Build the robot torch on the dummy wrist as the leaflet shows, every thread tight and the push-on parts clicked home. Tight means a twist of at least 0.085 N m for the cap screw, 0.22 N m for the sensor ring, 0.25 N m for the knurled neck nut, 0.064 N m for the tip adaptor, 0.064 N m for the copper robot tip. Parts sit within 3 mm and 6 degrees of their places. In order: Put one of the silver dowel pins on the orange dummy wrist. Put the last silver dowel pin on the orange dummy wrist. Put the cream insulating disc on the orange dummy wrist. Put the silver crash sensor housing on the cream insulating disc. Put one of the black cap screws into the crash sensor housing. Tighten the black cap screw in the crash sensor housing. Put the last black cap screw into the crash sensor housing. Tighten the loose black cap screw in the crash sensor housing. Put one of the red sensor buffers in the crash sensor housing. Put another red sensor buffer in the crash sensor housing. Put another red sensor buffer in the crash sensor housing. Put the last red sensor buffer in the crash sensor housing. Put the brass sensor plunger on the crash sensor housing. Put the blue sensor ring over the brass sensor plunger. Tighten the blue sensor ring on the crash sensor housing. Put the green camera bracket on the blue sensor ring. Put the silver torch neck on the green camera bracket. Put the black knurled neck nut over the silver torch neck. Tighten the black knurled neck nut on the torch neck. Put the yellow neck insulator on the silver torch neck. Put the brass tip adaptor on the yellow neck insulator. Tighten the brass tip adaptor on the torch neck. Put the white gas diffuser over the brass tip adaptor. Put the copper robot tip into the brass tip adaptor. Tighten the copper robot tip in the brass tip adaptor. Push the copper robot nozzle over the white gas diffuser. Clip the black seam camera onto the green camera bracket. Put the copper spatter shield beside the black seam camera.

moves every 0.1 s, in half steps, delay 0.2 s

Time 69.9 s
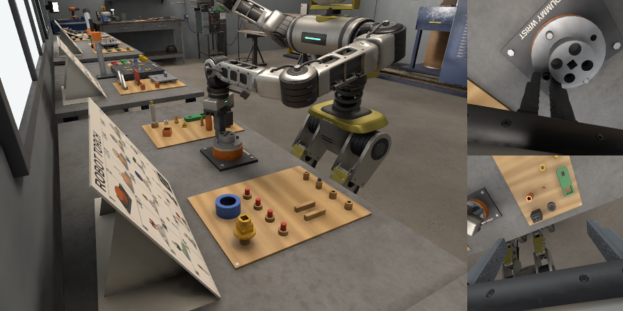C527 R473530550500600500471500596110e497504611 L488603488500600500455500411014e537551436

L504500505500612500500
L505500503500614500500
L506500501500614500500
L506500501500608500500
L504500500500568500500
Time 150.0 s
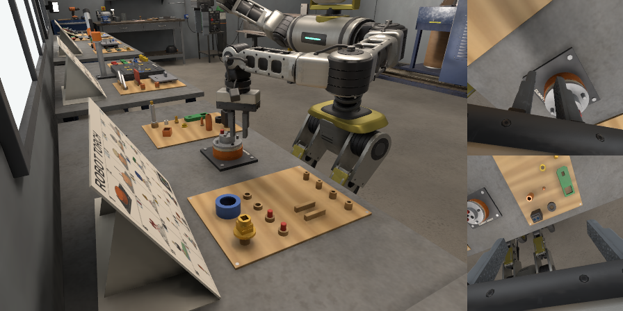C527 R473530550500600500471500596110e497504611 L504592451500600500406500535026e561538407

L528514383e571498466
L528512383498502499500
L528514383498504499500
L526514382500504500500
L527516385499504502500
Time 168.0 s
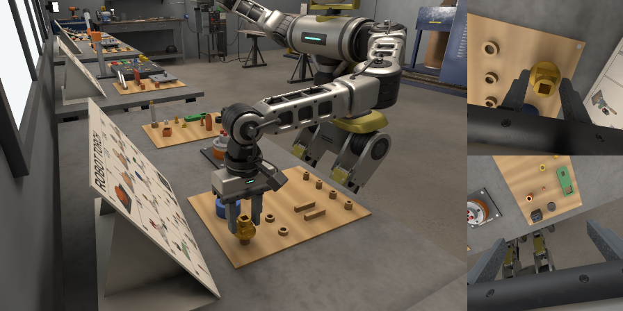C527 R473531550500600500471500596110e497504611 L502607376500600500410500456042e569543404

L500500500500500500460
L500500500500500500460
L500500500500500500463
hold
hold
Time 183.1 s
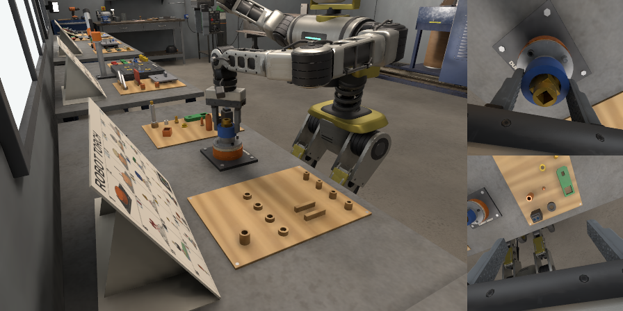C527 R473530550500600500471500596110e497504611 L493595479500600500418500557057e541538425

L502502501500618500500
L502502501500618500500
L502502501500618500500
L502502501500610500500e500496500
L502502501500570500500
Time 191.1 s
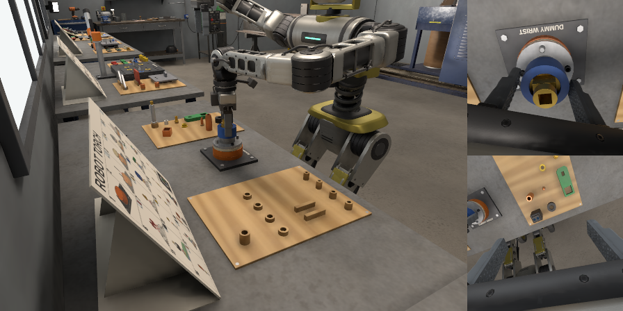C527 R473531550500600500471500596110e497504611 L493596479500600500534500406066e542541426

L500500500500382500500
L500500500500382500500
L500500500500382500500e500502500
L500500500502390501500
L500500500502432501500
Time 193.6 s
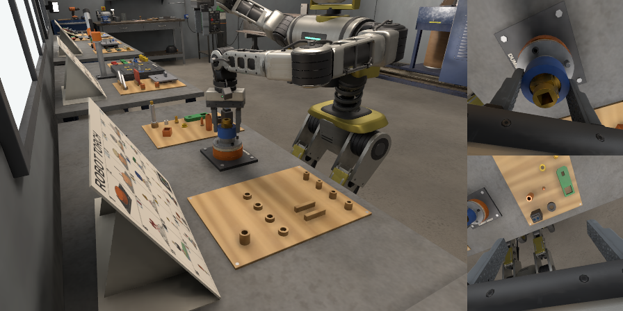C527 R473531550500600500471500596110e497504611 L493596479500600500407500537058e541538425

L500500500500618500500e501494498
L500500500502618501500
L500500500502618501500
L500500500502618501500e501494498
L500500500502610501500
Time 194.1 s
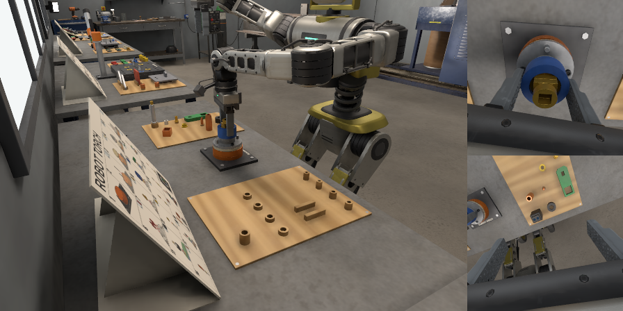C527 R473531550500600500471500596110e497504611 L493596479500600500493500600058e541537425

L500500500502570501500
L500500500502516501510
L500500500502454501508
L500500500502406501500
L499500502500386500500e500500500
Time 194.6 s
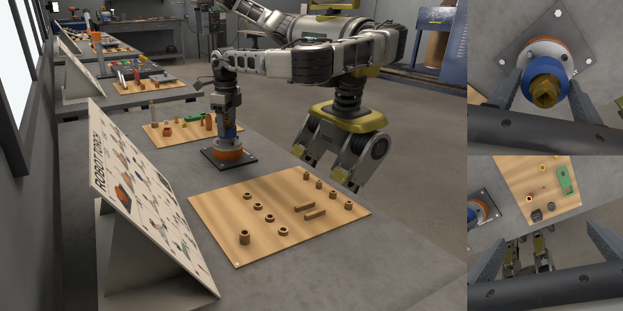C527 R473531550500600500471500596110e497504611 L493596479500600500530500595066e542537425

L499500502501382498500
L500500500500382500500
L501500498500382500500e500500500
L500500500500382500500
L500500500500382500500
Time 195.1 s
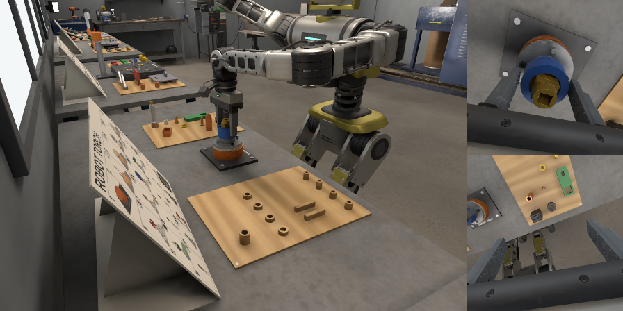C527 R473530550500600500471500596110e497504611 L493596479500600500428500570066e542537425

L500502500501382498500
L500500500501382498500e500500500
L500500500500382500500
L500500500500382500500
L500500500500382500500
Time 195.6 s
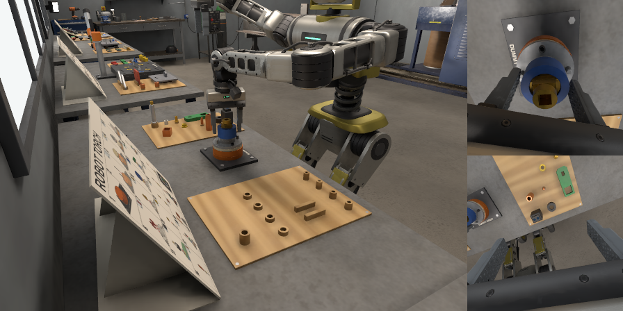C527 R473531550500600500471500596110e497504611 L493596479500600500406500466066e542538425

L500500500500382500500e499504502
L502500501500382500500
L500500500501382498500e500500500
L500500500501382498500
L500500500500382500500
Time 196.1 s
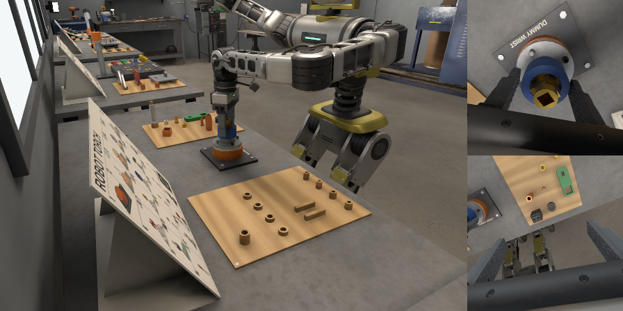C527 R473531550500600500471500596110e497504611 L493596479500600500490500401066e542540425

L500500500500382500500
L500500500500382500500e499504502
L500500500500382500500
L500500500500382500500
L500500500500380500500e504508497
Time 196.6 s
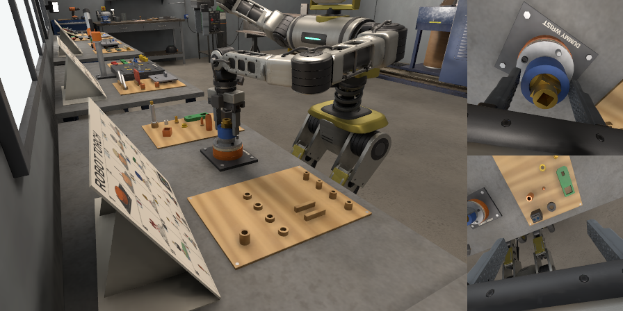C527 R473531550500600500471500596110e497504611 L493596479500600500585500447066e542541426

L500500500500390500500
L500500500500432500500
L500500500500476500500
L500500500
hold
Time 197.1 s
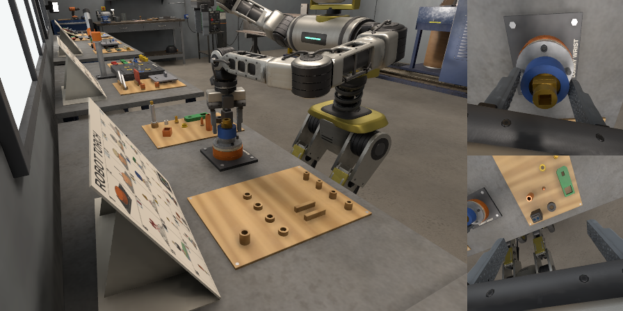C527 R473531550500600500471500596110e497504611 L493596479500600500598500520066e542543426

L500500500500508500460
L500500500500550500460
L500500500500594500460e498486499
L500500500500614500490
L500500500500618500490
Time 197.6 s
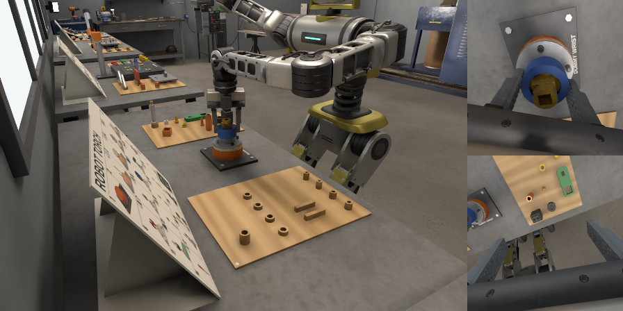C527 R473531550500600500471500596110e497504611 L493596479500600500599500484058e542542426

L500500500500620500490
L500500500500620500500
L500500500500618500500e502492496
L500500500500618500500
L500500500500618500500
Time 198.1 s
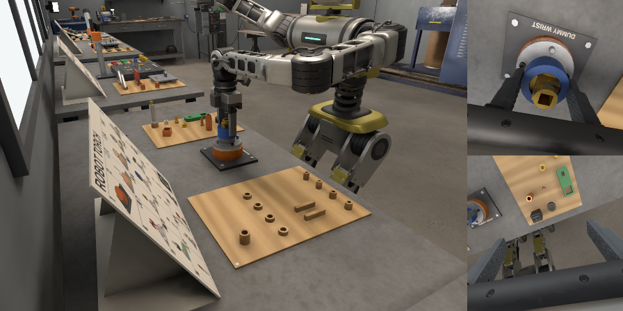C527 R473530550500600500471500596110e497504611 L493596479500600500528500404058e542540426

L500500500500618500500e502490496
L500500500500618500500
L500500500500618500500
L500500500500618500500
L500500500500618500500e502490496
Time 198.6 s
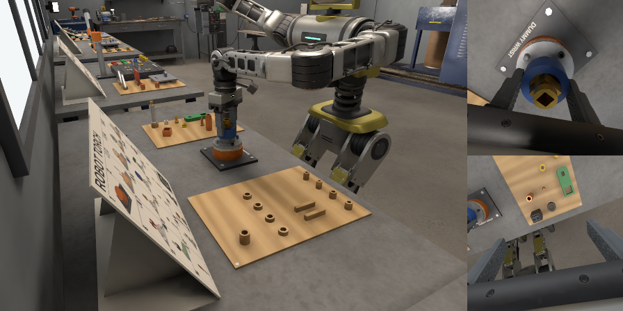C527 R473531550500600500471500596110e497504611 L493596479500600500426500432058e542539426

L500500500500618500500
L500500500500620500500
L500500500500620500500
L500500500500618500500
L500500500500618500500e501494498
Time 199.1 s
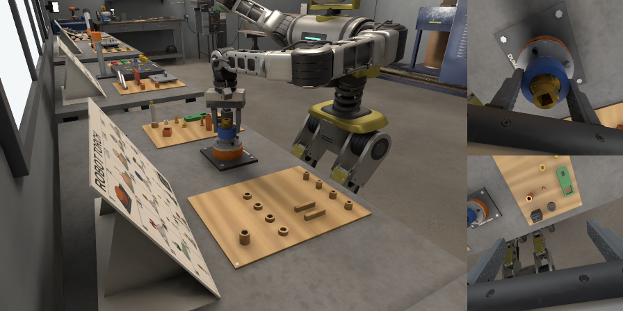C527 R473531550500600500471500596110e497504611 L493596479500600500407500537058e541538425

L500500500500618500500
L500500500500618500500
L500500500500618500500e501492498
L500500500500618500500
L500500500500610500500
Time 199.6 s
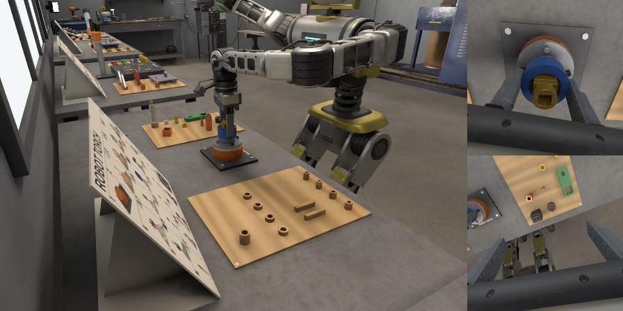C527 R473531550500600500471500596110e497504611 L493596479500600500493500600058e541537425

L500500500500570500500
L500500500500516500510
L500500500500454500508
L500500500500406500500e500502500
L500500500500386500500
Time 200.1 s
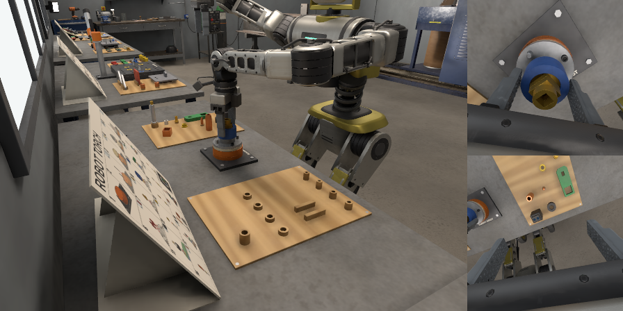C527 R473530550500600500471500596110e497504611 L493596479500600500530500595066e541537426

L500500500500382500500e500502500
L500500500500382500500
L500500500500382500500e500502500
L500502500500382500500
L500500500500382500500e500502500
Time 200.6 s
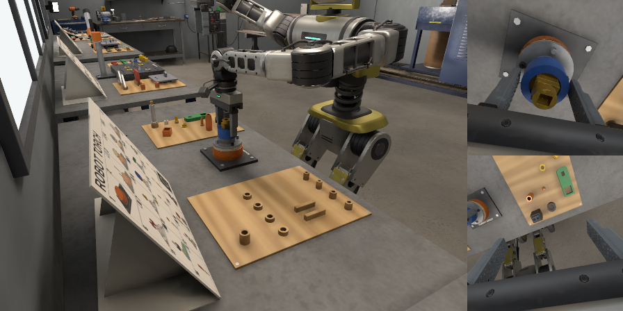C527 R473530550500600500471500596110e497504611 L493596479500600500428500570066e541538425

L500500500500382500500
L500500500500382500500e500500500
L500500500500382500500
L500500500500382500500
L500500500501382498500e499506502
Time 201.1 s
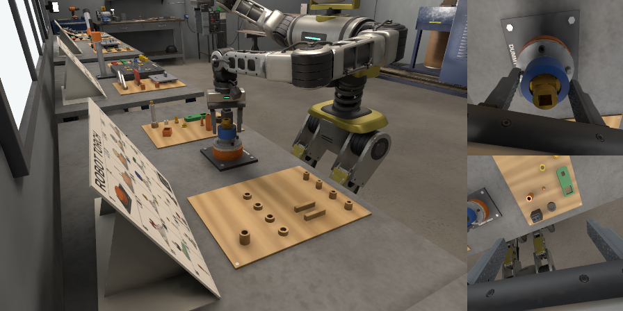C527 R473531550500600500471500596110e497504611 L493596479500600500406500466066e542538425

L500500500503382499500
L500500500500382500500
L502500501500382500500e500500500
L500500500500382500500
L500500500500380500500
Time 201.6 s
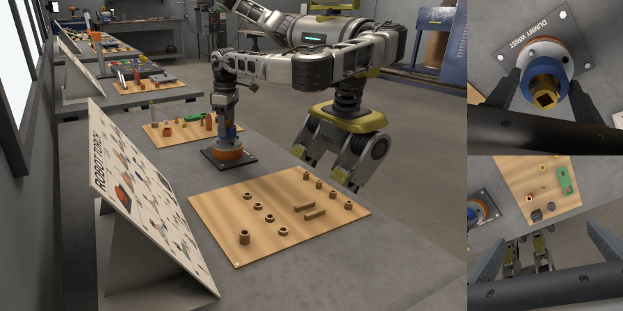C527 R473530550500600500471500596110e497504611 L493596479500600500490500401066e542540425

L500500500501380498500
L500500500500382500500e499502502
L500502500500382500500
L500500500500382500500
L500500500500382500500
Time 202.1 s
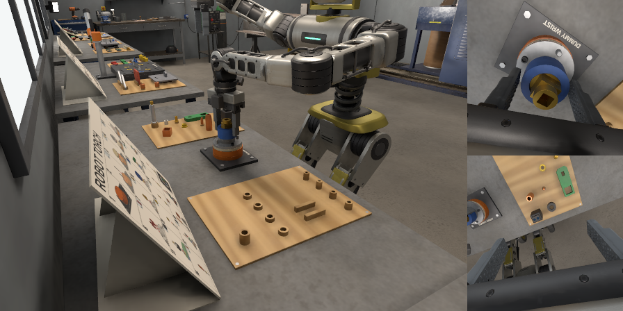C527 R473530550500600500471500596110e497504611 L493596479500600500585500448066e542541426

L500500500500390500500e499504502
L500500500500432500500
L500500500500476500500
hold
hold
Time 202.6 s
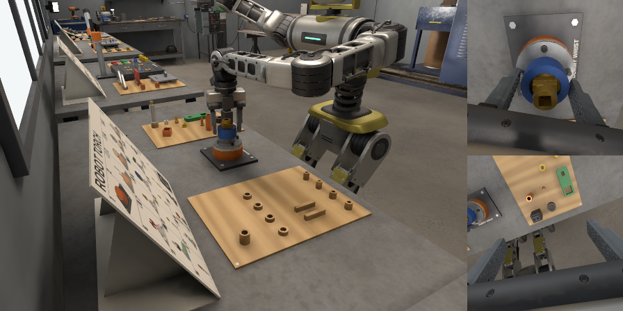C527 R473531550500600500471500596110e497504611 L493596479500600500598500521066e542543426

L500500500500550500486
L500500500500598500500
L500500500500614500500
L500500500500616500500e498486499
L500500500500616500500
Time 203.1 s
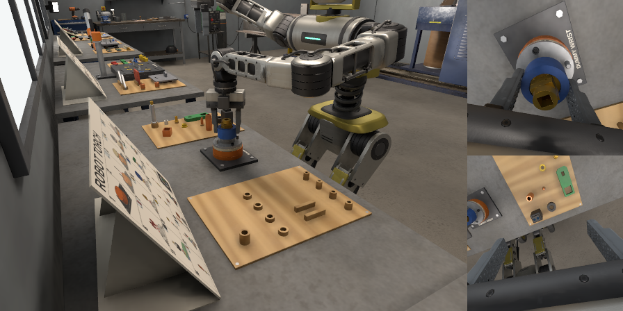C527 R473530550500600500471500596110e497504611 L493596479500600500593500464058e542542426

L500500500500616500500
L500500500500616500500
L500500500500616500500
L500500500500616500500e502490496
L500500500500614500500
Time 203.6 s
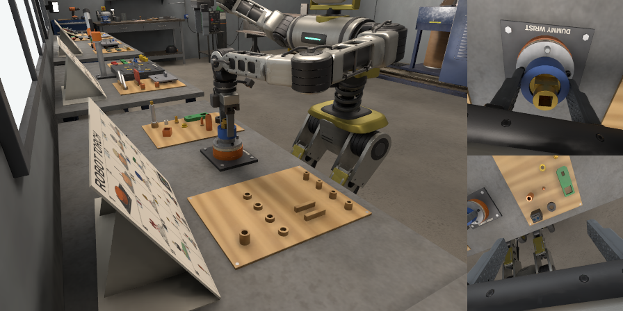C527 R473530550500600500471500596110e497504611 L493596479500600500510500401058e542541426

L500500500500614500500
L500500500500616500500
L500500500500616500500e501494498
L499500502500616500500
L499500502500616500500
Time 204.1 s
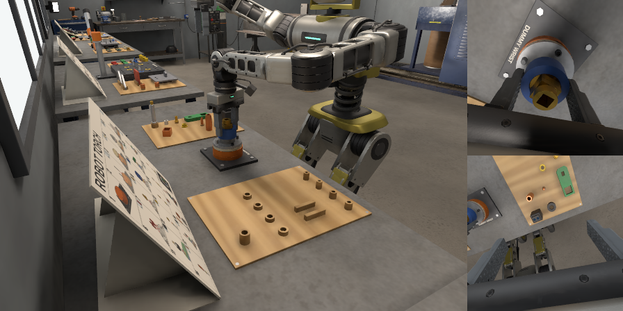C527 R473530550500600500471500596110e497504611 L493597479500600500417500445058e542539425

L499500502500612500500e501494498
L500500500500596500500
L500500500500580500500
L500500500500574500500
L500500500500572500500
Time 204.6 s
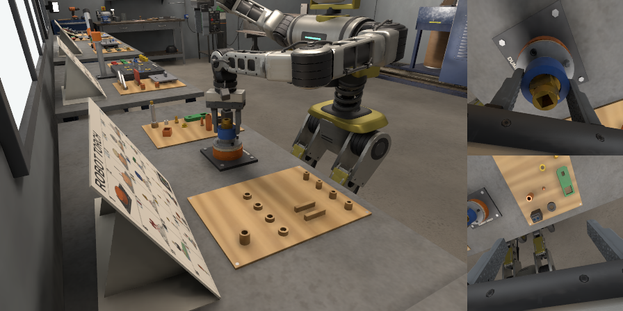C527 R473531550500600500471500596110e497504612 L493597479500600500407500536058e542538425

L500500500500572500500e501494498
L500500500500576500500
L502500501502578501504
L502498501500576500500
L500498500500574500500
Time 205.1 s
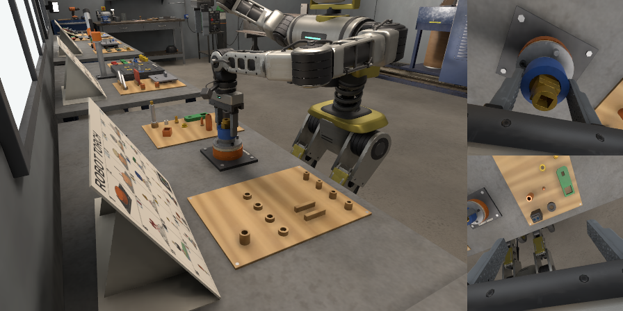C527 R473531550500600500471500596110e497504611 L493597479500600500448500586058e542537425

L500500500500576500500e501494498
L502500501500576500500
L500500500502574501500
L500500500500576500500
L499500502499570502500
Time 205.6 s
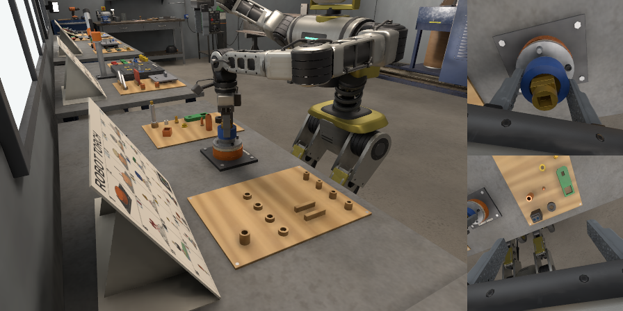C527 R473530550500600500471500596110e497504611 L493597479501600500512500599058e541537425

L500500500502546501500
hold
hold
hold
L500498500500504500511
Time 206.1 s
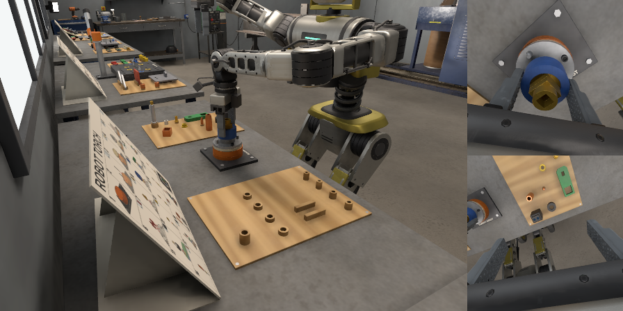C527 R473530550500600500471500596110e497504611 L493597479500600500543500590059e541537425

hold
hold
hold
R498516504500518500460 L500482500
R497532510500538500460 L500460500e499470497
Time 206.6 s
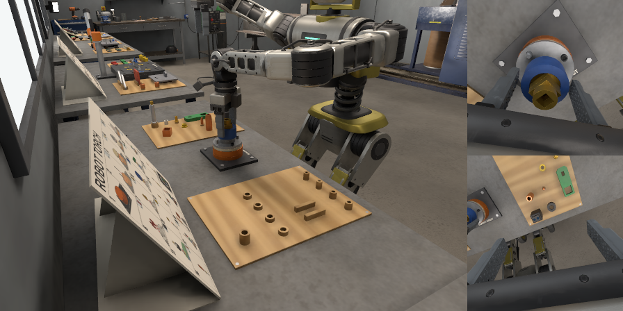C527 R473531550500600500471500596110e497504611 L493596479500600500545500589070e541537425

R496552516500560500460 L500434500e502458496
R496566520498578499487 L507420492500496500500
R494574524498588499500 L525430463500480500500
R494580524500592500500 L547450432500464500500
R495580522500594500500e515532527 L561464415500456500500
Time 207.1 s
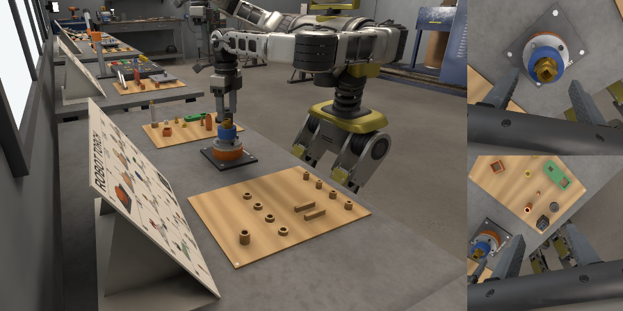C527 R471546555501600500531500595058e499511618 L496580476500600500539500592070e544528422

R494580524500596500500e516530525 L566472409501452498500
R493580526500596500500e516532525 L565474408499450497500
R494582524500596500500 L566476406499450497500
R494582524500596500500 L567478407500452500500
R494580524502594501500 L566478409500452500500e603494459
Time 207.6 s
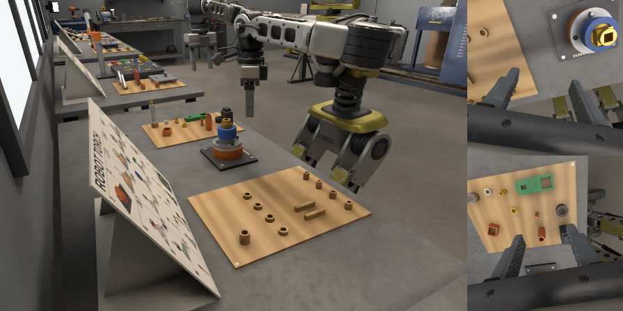C527 R470568561501600500594500534058e503520625 L513571451500600500495500600070e567525404

R494580524502594501500 L565476408499452497500e602494467
R494580524499596502500 L564476410499454497500e597498478
R493580526499596502500 L558480420498458499500e588504485
R494580524500594500500 L548482433500464500500e573504492
R493576521500586500500 L534488450501474498500
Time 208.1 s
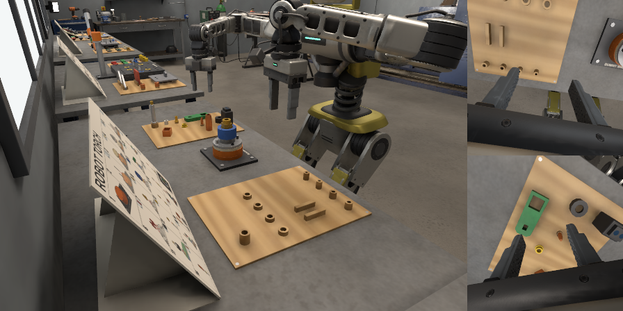C527 R468591568500600500585500447058e506528628 L531565428499600500453499588070e595525396

R495568518499574502500 L523492467499482497500
R496556511500544500500e497516501 L511496483
R500542504500514500500
R500522500 L498500499500500500500
hold
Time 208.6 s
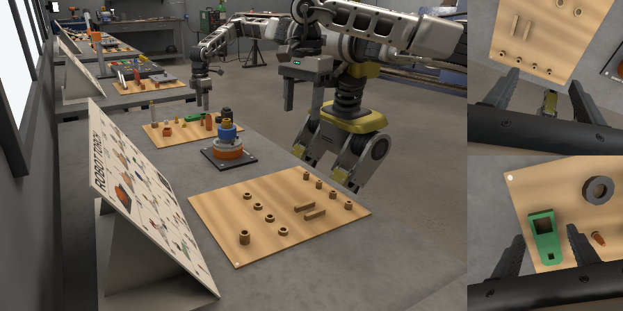C527 R467608572500600500546500411058e506531628 L537563420500600500441500581070e603526396

L500500500
hold
R500502500
R499514502
R499528502
R499534502
R501530503
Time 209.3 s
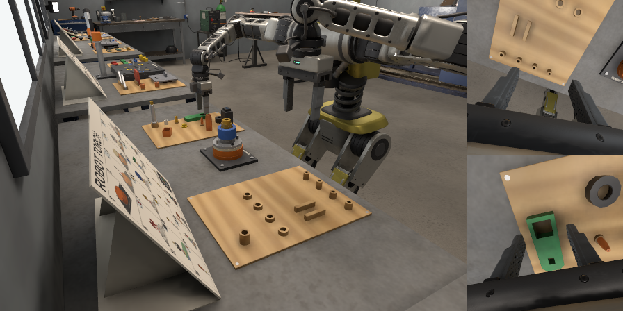C527 R467611572500600500547500412058e505532628 L537563420500600500441500581070e602526396

R499516502
hold
R500500500
R500500500500500500460
R500500500500500500460
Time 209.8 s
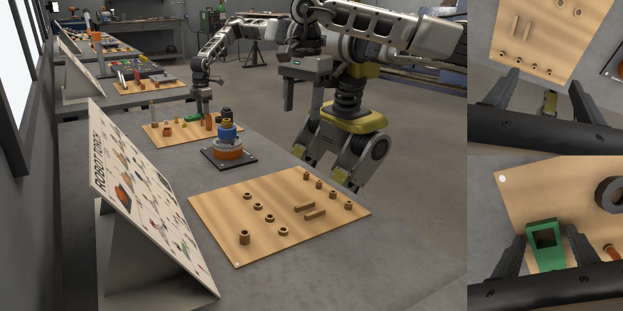C527 R466616572500600500547500412058e504532627 L537563420500600500441500581070e602526396

R500500500500500500460
hold
hold
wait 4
R500478500
R500454496500502500500
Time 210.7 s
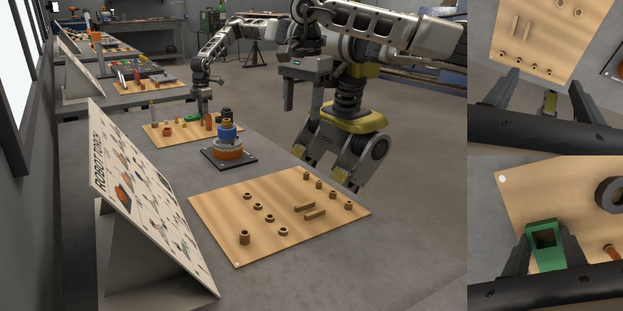C527 R466616572500600500547500412039e504532627 L537563420500600500441500581070e602526396

R507436474500512500500
R515432449500524500500
R522444419502540501500
R528460396500552500500
R532468385500556500500
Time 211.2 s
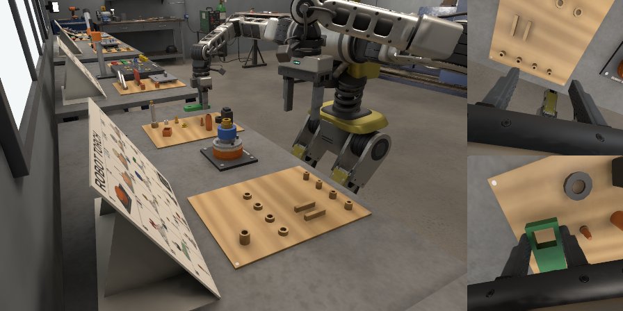C527 R469601561499600500530500404039e501529624 L537563420500600500441500581070e602526396

R533470383500558500500
R532468385498558499500
R532468385498558499500
R532470385500558500500
R533470383499558502500
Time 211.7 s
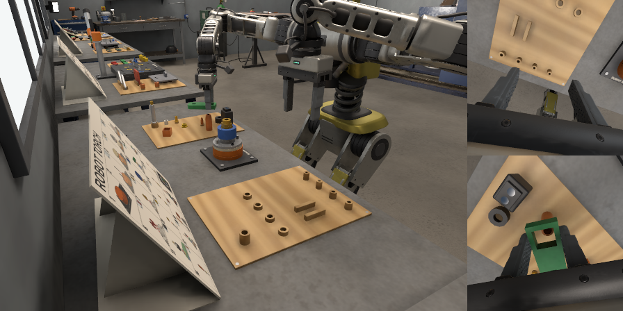C527 R478592530500600501476501403039e485522600 L537563420500600500441500581070e602526396

R533468383497558501500e477470389
R532468385497558501500e488470386
R530468384499558502500e498474384
R531470387500558500500e507480388
R527474398498552499500
